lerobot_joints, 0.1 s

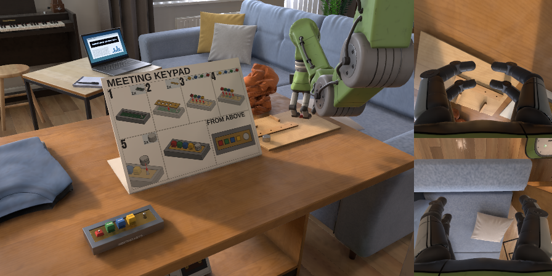R joints 60 66 -11 50 130 134 -20, 388 -734 208, 0 0 -100, 0 100 0, 126, tips 18 -74 147, 18 74 147, -18 74 147, -18 -74 147. L joints -28 -9 44 76 124 152 81, 405 -11 89, -12 -7 -99, -40 91 -2, 24, tips 18 20 131, 18 -20 130, -18 -20 130, -18 20 130. Torso joints 762. Base. Camera -363 841 574, 75 -48 -46, -53 -85 1
{"right_j1.pos": 60.2, "right_j2.pos": 66.1, "right_j3.pos": -10.8, "right_j4.pos": 50.4, "right_j5.pos": 130.4, "right_j6.pos": 133.8, "right_j7.pos": -19.8, "right_grip.pos": 100, "right_thumb_x.pos": 18.4, "right_thumb_y.pos": -73.8, "right_thumb_z.pos": 146.7, "right_index_x.pos": 18.4, "right_index_y.pos": 73.6, "right_index_z.pos": 146.7, "right_middle_x.pos": -18.4, "right_middle_y.pos": 73.6, "right_middle_z.pos": 146.7, "right_ring_x.pos": -18.4, "right_ring_y.pos": -73.6, "right_ring_z.pos": 146.7, "left_j1.pos": -28.2, "left_j2.pos": -8.6, "left_j3.pos": 43.7, "left_j4.pos": 75.6, "left_j5.pos": 123.8, "left_j6.pos": 152.1, "left_j7.pos": 81.2, "left_grip.pos": 19, "left_thumb_x.pos": 18.4, "left_thumb_y.pos": 20.4, "left_thumb_z.pos": 130.6, "left_index_x.pos": 18.4, "left_index_y.pos": -19.7, "left_index_z.pos": 130.5, "left_middle_x.pos": -18.4, "left_middle_y.pos": -19.6, "left_middle_z.pos": 130.3, "left_ring_x.pos": -18.4, "left_ring_y.pos": 20.4, "left_ring_z.pos": 130.3, "t1.pos": 761.8, "forward.pos": 0.0, "left.pos": 0.0, "turn_left.pos": 0.0}

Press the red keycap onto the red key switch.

{"right_j1.pos": 60.2, "right_j2.pos": 66.2, "right_j3.pos": -10.9, "right_j4.pos": 50.3, "right_j5.pos": 130.5, "right_j6.pos": 133.8, "right_j7.pos": -19.8, "right_grip.pos": 100, "right_thumb_x.pos": 18.4, "right_thumb_y.pos": -73.8, "right_thumb_z.pos": 146.7, "right_index_x.pos": 18.4, "right_index_y.pos": 73.6, "right_index_z.pos": 146.7, "right_middle_x.pos": -18.4, "right_middle_y.pos": 73.6, "right_middle_z.pos": 146.7, "right_ring_x.pos": -18.4, "right_ring_y.pos": -73.6, "right_ring_z.pos": 146.7, "left_j1.pos": -31.2, "left_j2.pos": 1.5, "left_j3.pos": 34.2, "left_j4.pos": 74.7, "left_j5.pos": 128.8, "left_j6.pos": 147.7, "left_j7.pos": 97.2, "left_grip.pos": 19, "left_thumb_x.pos": 18.4, "left_thumb_y.pos": 20.0, "left_thumb_z.pos": 130.8, "left_index_x.pos": 18.4, "left_index_y.pos": -19.5, "left_index_z.pos": 130.7, "left_middle_x.pos": -18.4, "left_middle_y.pos": -19.5, "left_middle_z.pos": 130.4, "left_ring_x.pos": -18.4, "left_ring_y.pos": 20.9, "left_ring_z.pos": 130.6, "t1.pos": 761.8, "forward.pos": -0.1, "left.pos": 0.1, "turn_left.pos": 0.0}
